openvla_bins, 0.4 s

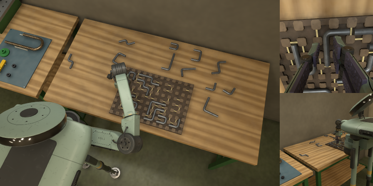R -95 -18 1390, 3 39 92, 37 -86 35, 25. Base. Camera 1332, -3 -39 -92

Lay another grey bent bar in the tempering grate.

87 105 135 129 147 169 53 128 128 128
